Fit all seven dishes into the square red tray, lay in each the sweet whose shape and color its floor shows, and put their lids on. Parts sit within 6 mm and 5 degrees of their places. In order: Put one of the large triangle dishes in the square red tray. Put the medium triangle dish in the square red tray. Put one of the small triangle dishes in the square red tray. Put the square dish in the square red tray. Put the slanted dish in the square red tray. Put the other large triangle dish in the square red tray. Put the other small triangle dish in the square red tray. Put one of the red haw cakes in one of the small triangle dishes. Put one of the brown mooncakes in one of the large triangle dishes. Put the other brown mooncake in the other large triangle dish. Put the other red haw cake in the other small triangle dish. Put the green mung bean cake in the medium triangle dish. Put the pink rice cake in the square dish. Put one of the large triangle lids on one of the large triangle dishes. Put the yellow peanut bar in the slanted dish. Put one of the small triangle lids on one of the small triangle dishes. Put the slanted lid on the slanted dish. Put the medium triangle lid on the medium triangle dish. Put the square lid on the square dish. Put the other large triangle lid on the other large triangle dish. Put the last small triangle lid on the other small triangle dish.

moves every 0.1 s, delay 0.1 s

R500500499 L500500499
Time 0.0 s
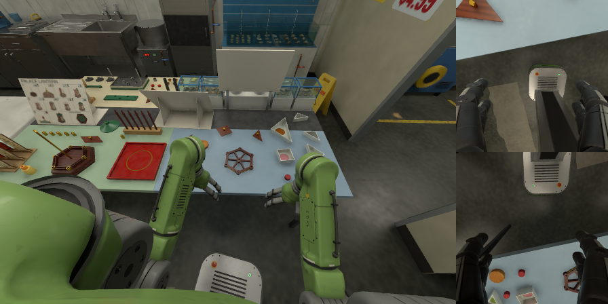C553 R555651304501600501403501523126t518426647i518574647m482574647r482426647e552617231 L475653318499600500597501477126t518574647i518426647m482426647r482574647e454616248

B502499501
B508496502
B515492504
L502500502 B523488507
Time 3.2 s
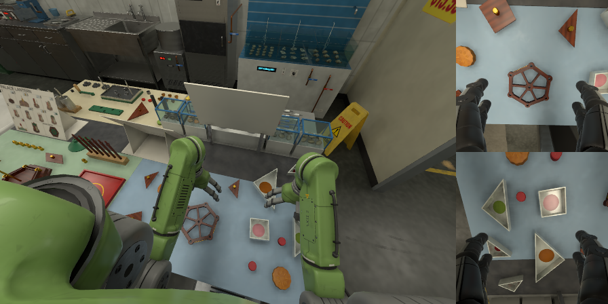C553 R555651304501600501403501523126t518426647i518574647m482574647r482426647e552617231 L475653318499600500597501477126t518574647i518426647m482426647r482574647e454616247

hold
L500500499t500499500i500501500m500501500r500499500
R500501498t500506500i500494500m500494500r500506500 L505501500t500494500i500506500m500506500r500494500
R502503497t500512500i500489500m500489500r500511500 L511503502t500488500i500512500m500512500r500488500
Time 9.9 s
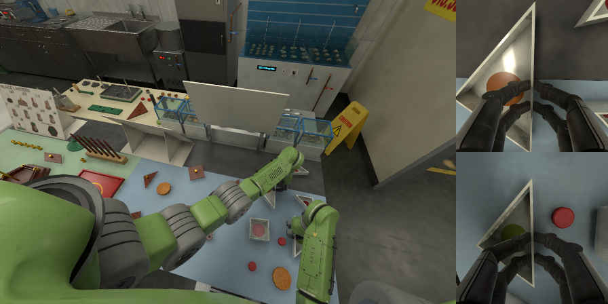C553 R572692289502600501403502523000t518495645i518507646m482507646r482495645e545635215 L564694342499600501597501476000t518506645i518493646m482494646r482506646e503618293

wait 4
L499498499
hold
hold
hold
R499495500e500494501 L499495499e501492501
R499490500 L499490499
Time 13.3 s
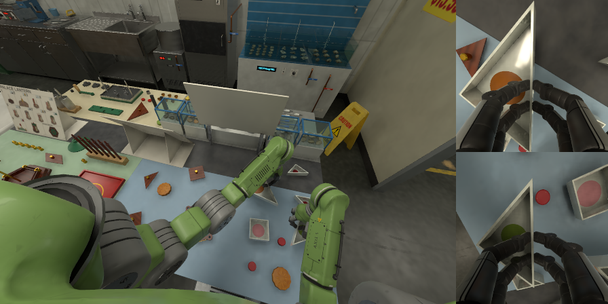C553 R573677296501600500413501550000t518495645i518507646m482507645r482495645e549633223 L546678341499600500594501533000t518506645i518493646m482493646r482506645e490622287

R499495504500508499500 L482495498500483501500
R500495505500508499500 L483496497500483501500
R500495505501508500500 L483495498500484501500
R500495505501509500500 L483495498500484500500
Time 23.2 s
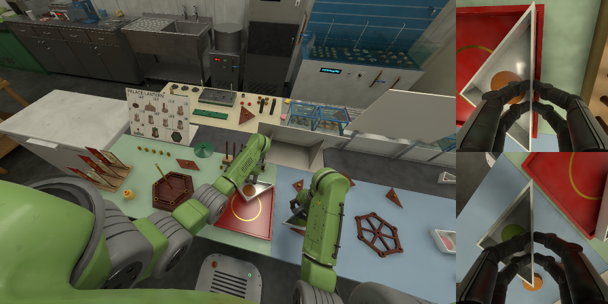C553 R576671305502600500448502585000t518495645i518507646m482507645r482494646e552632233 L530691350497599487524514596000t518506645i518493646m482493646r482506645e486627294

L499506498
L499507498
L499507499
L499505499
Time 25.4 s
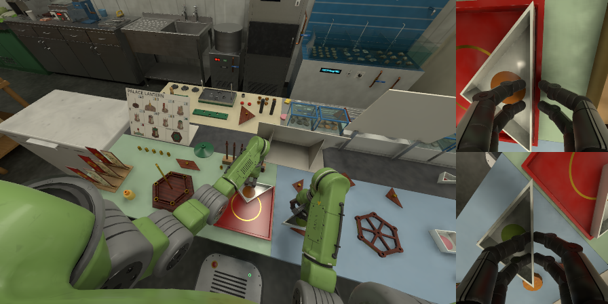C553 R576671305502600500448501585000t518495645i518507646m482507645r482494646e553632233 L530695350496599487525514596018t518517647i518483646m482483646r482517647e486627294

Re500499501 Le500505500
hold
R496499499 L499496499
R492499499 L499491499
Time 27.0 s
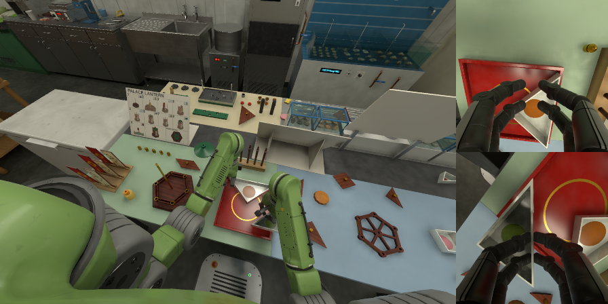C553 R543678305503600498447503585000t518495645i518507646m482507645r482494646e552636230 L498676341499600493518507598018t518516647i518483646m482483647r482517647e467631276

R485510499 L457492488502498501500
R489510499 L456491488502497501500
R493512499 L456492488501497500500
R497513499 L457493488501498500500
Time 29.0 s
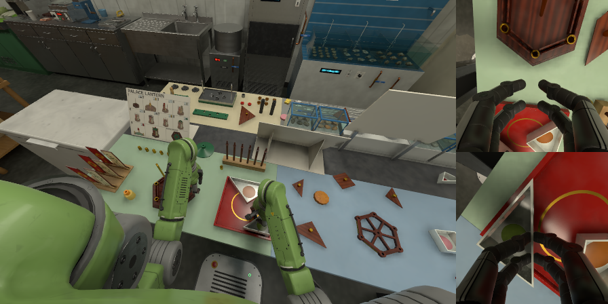C553 R538689305502600498447503585000t518495645i518507646m482507645r482494646e553641230 L463669332500600499512501599018t518516647i518483646m482483647r482517647e457629258

R501504498
R501505498
R500506498
R500506498
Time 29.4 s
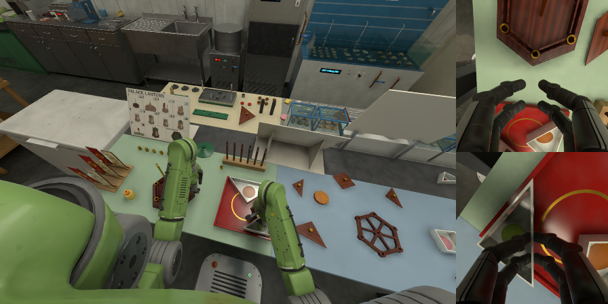C553 R538691305502600498447503585000t518495645i518507646m482507645r482494646e553641229 L463669332500600499512501599018t518516647i518483646m482483647r482517647e457629258

R500504499
R500502499
R500501499
hold
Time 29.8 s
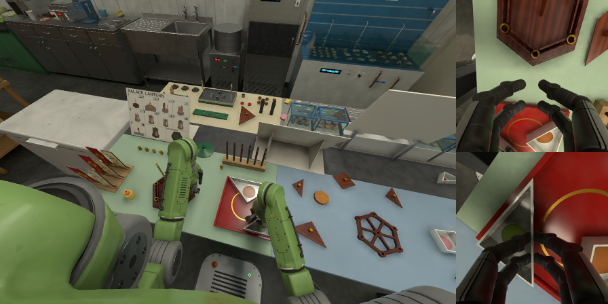C553 R538693305502600498447503585000t518495645i518507646m482507645r482494646e553642229 L463669332500600499512501599018t518516647i518483646m482483647r482517647e457629258

hold
Rt500524485i500465476m500468479r500529482
Rt500509496i500487494m500488495r500511496
Rt500499500i500500501m500501500r500499500
Rt500499500i500501500
Rt500498499i500501499m500501499r500499499
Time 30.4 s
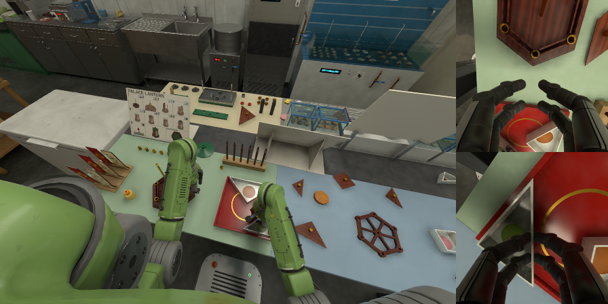C553 R538693305502600498447503585000t518493646i518509647m482509646r482492647e553642229 L463669332500600499512501599018t518516647i518483646m482483647r482517647e457629258

Rt500498499i500501499m500501499r500499499
Rt500495500i500505500m500505500r500494500
Rt500493500i500507500m500507500r500492500
Rt500494501m500506501
Ri500503501m500503501r500497501
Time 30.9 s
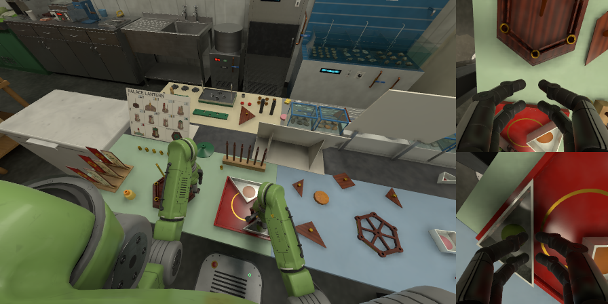C553 R538693305502600498447503585014t518485646i518515646m482515646r482485646e553642229 L463669332500600499512501599018t518516647i518483646m482483647r482517647e457629258

hold
hold
Ri500499500
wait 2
R500496499
R500491499
R500484499
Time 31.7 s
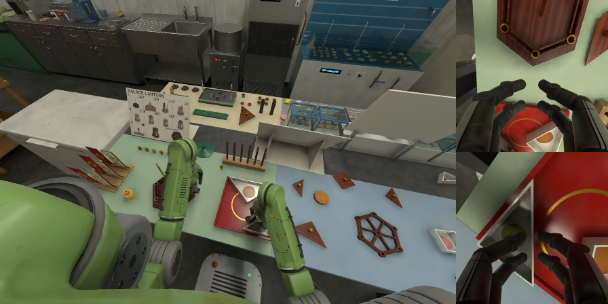C553 R538692305502600498447503585016t518484646i518516647m482516647r482484647e553641229 L463669332500600499512501599018t518516647i518483646m482483647r482517647e457629258

R501478500
R506475502
R513476504500501500500
R519481506500506500500
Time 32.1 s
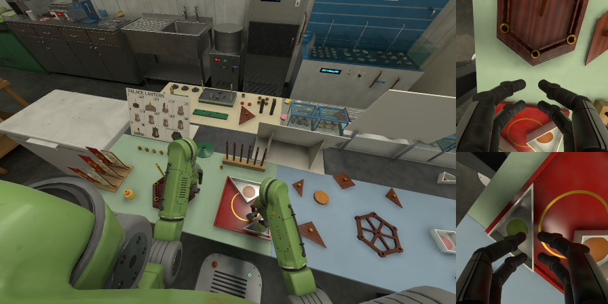C553 R540683305502600498447503585016t518484646i518516647m482516647r482484647e553639231 L463669332500600499512501599018t518516647i518483646m482483647r482517647e457629258

R523486507500511500500
R529489510500514499500
R534490513501516499500
R537490513501516500500
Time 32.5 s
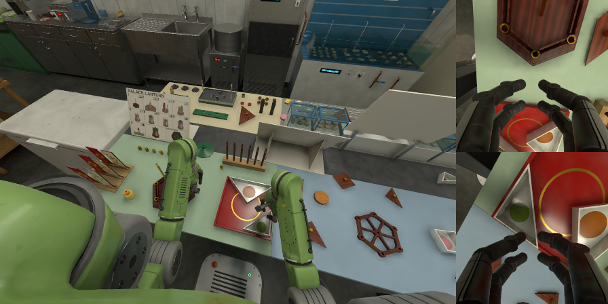C553 R551677309502600498462502592016t518484646i518516647m482516647r482484647e552637235 L463669332500600499512501599018t518516647i518483646m482483647r482517647e457629258

R539490513501515500500
R540489514501515499500e505491518 Le500501500
R539490513500515499500
R535490512500514499500
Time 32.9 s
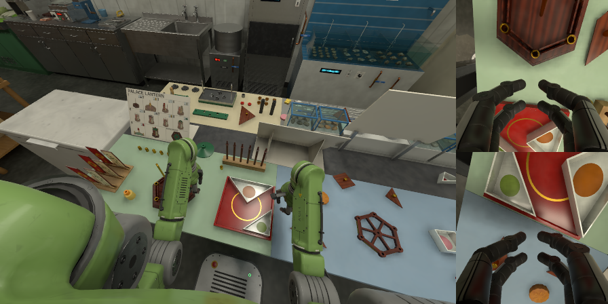C553 R568674315501600499483501599016t518484646i518516647m482516647r482484647e554634242 L463670332499600499512501599018t518516647i518483646m482483647r482517647e457630258

R529491511501512499500
R521493508501509499500
R514496504501506499500
R507497501
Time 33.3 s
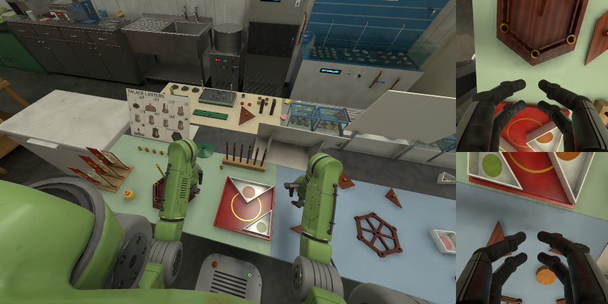C553 R579671319501600499499501600016t518484646i518516647m482516647r482484647e557633247 L463670332499600499512501599018t518516647i518483646m482483647r482517647e456630258

hold
R500499499500500500500
hold
hold
hold
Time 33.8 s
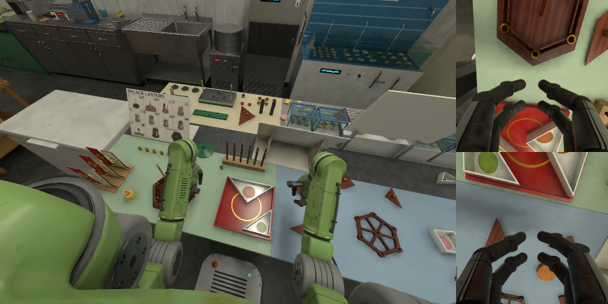C553 R580671320501600499501501600016t518484646i518516647m482516647r482484647e557633248 L463670332499600499512501599018t518516647i518483646m482483647r482517647e457630258

Re500496499 Le500506502
hold
hold
Le500504502
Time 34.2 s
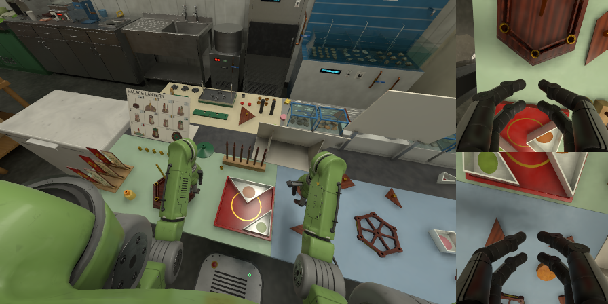C553 R580670320501600499501501600016t518484646i518516647m482516647r482484647e557632248 L463670332500600499511501599018t518516647i518483646m482483647r482517647e457631258

hold
hold
hold
hold
hold
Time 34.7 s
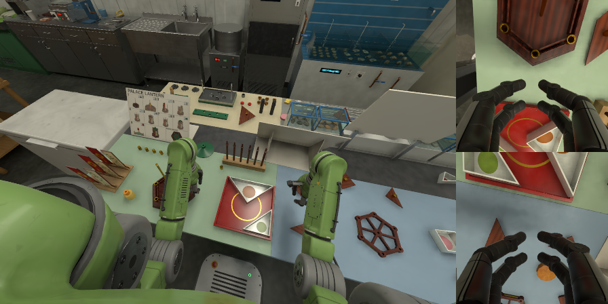C553 R580670320501600499501501600016t518484646i518516647m482516647r482484647e557631248 L463669332499600499512501599018t518516647i518483646m482483647r482517647e457632259

B501497500
B502492500
B502486500
B503481500
B504476500
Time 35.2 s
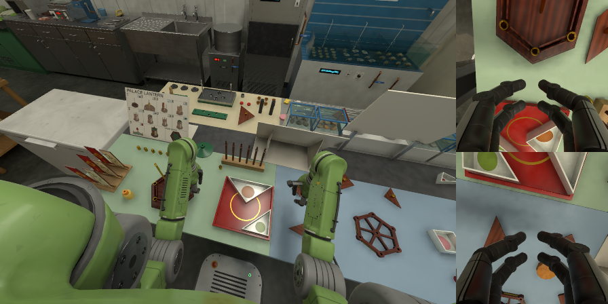C553 R581670320502600499501501600016t518484646i518516647m482516647r482484647e560631247 L464669332500600499512501599018t518516647i518483646m482483647r482517647e459632258

B506471500
B507467500
B507462499
B508458499
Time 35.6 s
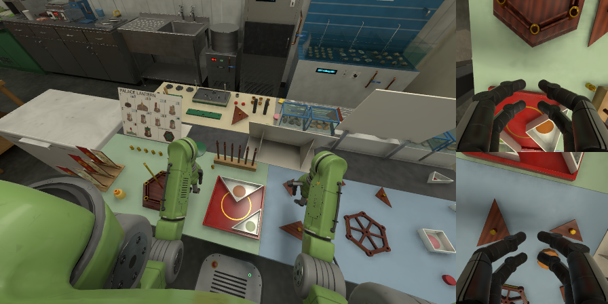C553 R581670320501600499501501600016t518484646i518516647m482516647r482484647e560631248 L464669332500600499512501599018t518516647i518483646m482483647r482517647e459632259

B509454500
B510450500
B510446500
B510443499
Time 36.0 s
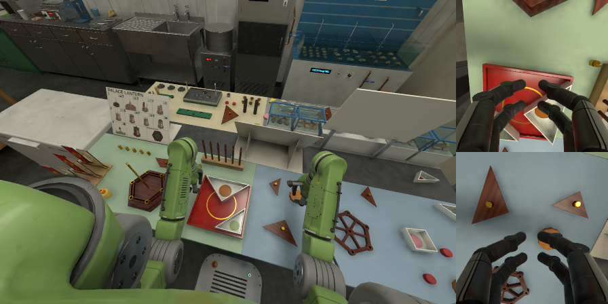C553 R581670320501600499501501600016t518484646i518516647m482516647r482484647e561631248 L464669332500600499512501599018t518516647i518483646m482483647r482517647e460632258

B511440499
B512437499
B512435500
B512433500
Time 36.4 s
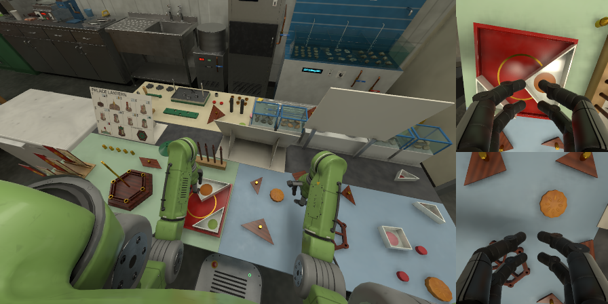C553 R581670320501600499501501600016t518484646i518516647m482516647r482484647e561631248 L464669332500600499512501599018t518516647i518483646m482483647r482517647e461632258

B513432500
B514430499
R500500499 B513430499
B513430499
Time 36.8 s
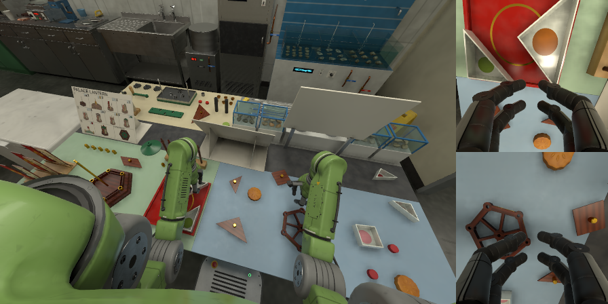C553 R581670320501600499501501600016t518484646i518516647m482516647r482484647e561631248 L464669332500600499512501599018t518516647i518483646m482483647r482517647e461632258

B513430500
B514429500
B513430500
B513432499
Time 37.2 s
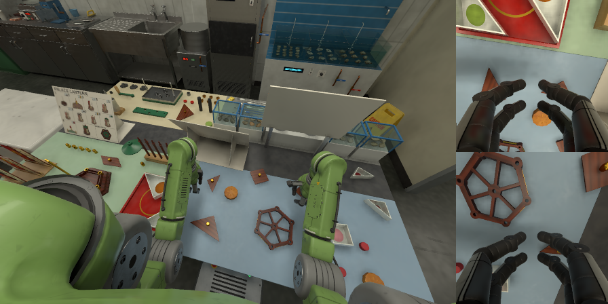C553 R580670320501600499501501600016t518484646i518516647m482516647r482484647e561632248 L463669332500600499512501599018t518516647i518483646m482483647r482517647e461632258

B512434499
B512435499
B512437500
B512441500
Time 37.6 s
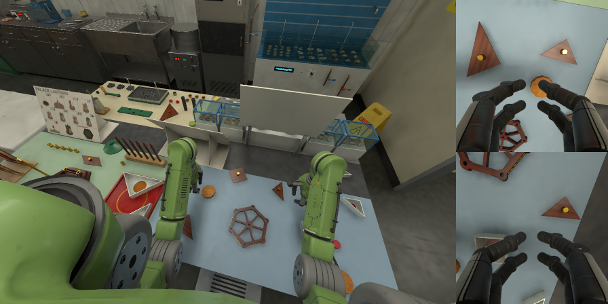C553 R580670320501600499501501600016t518484646i518516647m482516647r482484647e560632248 L463669332499600499512501599018t518516647i518483646m482483647r482517647e460632258

B511444500
B510447499
B509450499
B508454500
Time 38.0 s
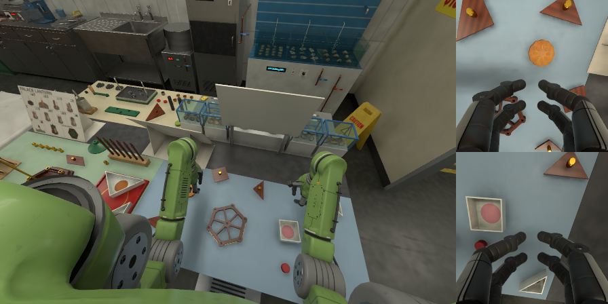C553 R580670320501600499501501600016t518484646i518516647m482516647r482484647e559632247 L463669332499600499512501599018t518516647i518483646m482483647r482517647e459632258

B508458500
B507462500
B506467500
B505472500
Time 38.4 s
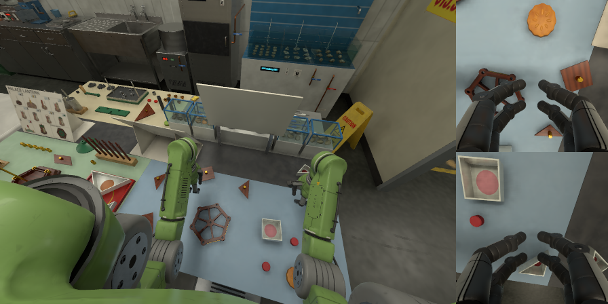C553 R580670320501600499501501600016t518484646i518516647m482516647r482484647e558632248 L463669332499600499512501599018t518516647i518483646m482483647r482517647e457632259

B505477499
B504482500
B502487500
B501493500
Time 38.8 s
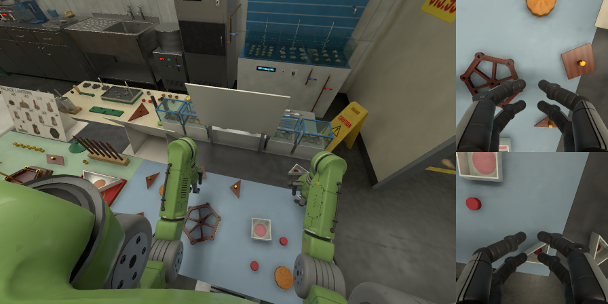C553 R580670320501600499501501600016t518484646i518516647m482516647r482484647e557632248 L463669332499600499512501599018t518516647i518483646m482483647r482517647e456632258

hold
hold
hold
hold
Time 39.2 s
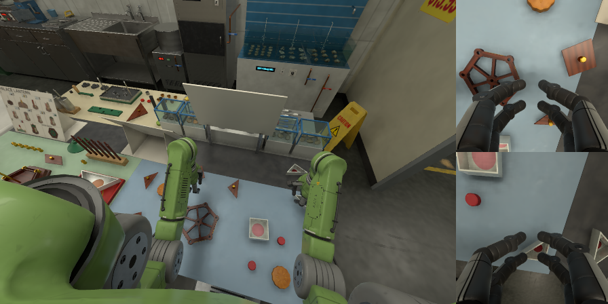C553 R580670320501600499501501600016t518484646i518516647m482516647r482484647e557632248 L463669332499600499512501599018t518516647i518483646m482483647r482517647e457632259

hold
hold
hold
hold
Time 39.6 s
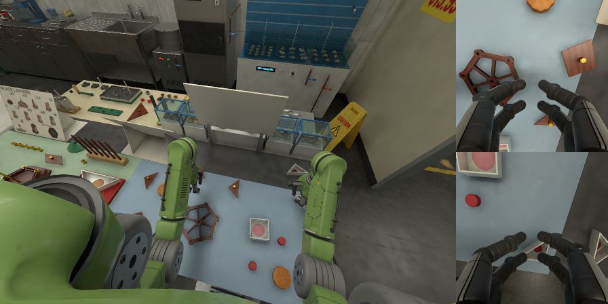C553 R580670320501600499501501600016t518484646i518516647m482516647r482484647e557632248 L463669332499600499512501599018t518516647i518483646m482483647r482517647e457632259

hold
R500500502 L504501497
R502502506 L511502494
R505504512 L521504491e500499493
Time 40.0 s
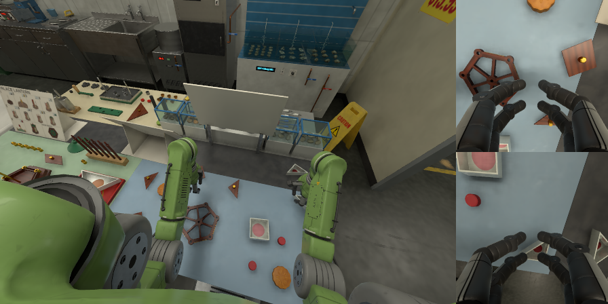C553 R581670321501600499501501600016t518484646i518516647m482516647r482484647e558632249 L465669331499600499512501599018t518516647i518483646m482483647r482517647e457632258

R508505517 L529506488e499497491
R509505522 L537508485e499497491
R510506525 L541508483
R510506526 L542508482
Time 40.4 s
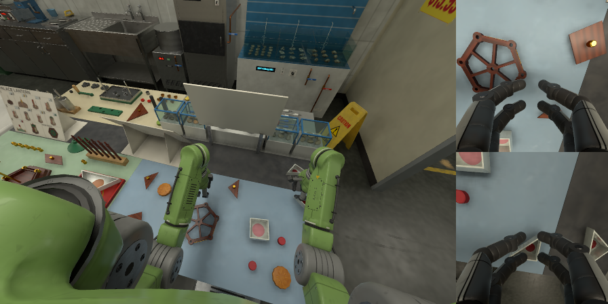C553 R584672329501600498501502600016t518484646i518516647m482516647r482484647e561632258 L478672326499600499512501599018t518516647i518483646m482483647r482517647e456631255

R511507526 L542508482
R510507526 L542508482
R510507526 L543508483
R510507525 L543509482
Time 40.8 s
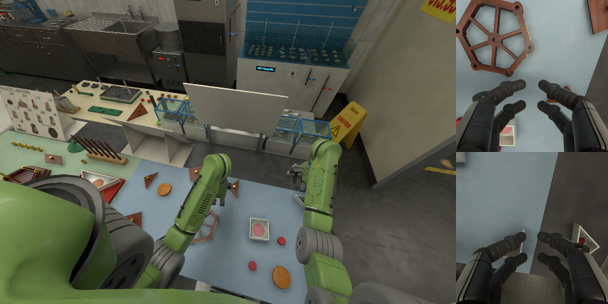C553 R588676340501600498501502600016t518484646i518516647m482516647r482484647e564630268 L496676319499600499512501599018t518516647i518483646m482483647r482517647e457635256

R510506525 L542509482
R510506525 L542509482
R510506526 L542509482
R510507526 L542509482
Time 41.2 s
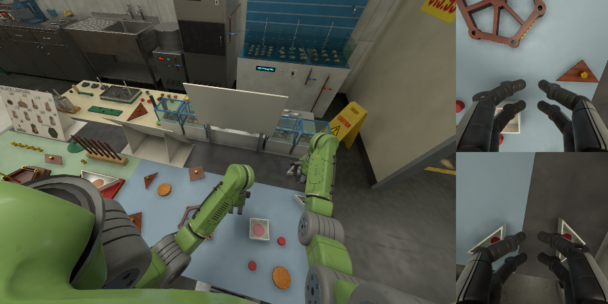C553 R592679351501600498501502600016t518484646i518516647m482516647r482484647e568627278 L513680312498600499511501599018t518516647i518483646m482483647r482517647e462638260

R510507526 L542508482
R509507523 L538507484
R508505519 L533506487
R506503513 L523505490
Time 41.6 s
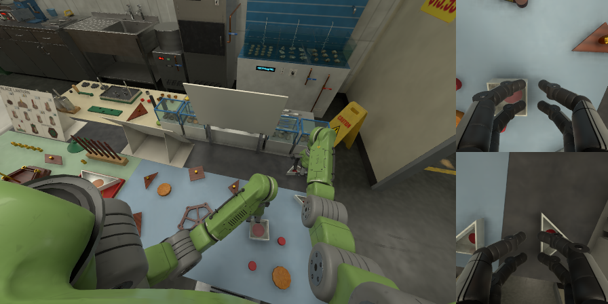C553 R596682361501600498501502600016t518484646i518516647m482516647r482484647e571621288 L530684305498600499512501599018t518516647i518483646m482483647r482517647e470639263

R503502508 L515503493
R501500503 L507501496
hold
hold
